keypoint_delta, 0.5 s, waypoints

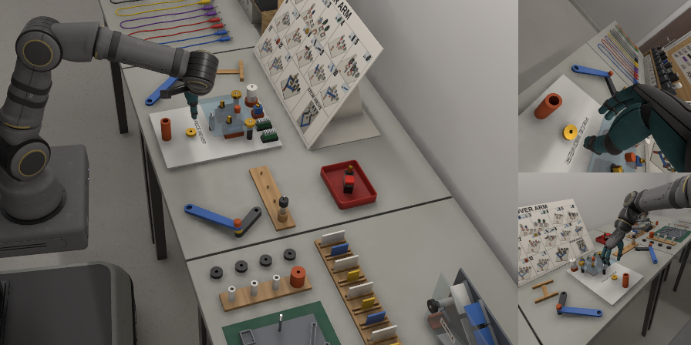R -114 1041 1249, 1 100 1, -18 -1 98, 38, tips 13 14 105, 18 64 105, 3 64 105. Camera 1134, 3 71 71, 100 -4 0

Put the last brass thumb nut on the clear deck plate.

R495563503506501501489501497t500500500i500500500m500500500
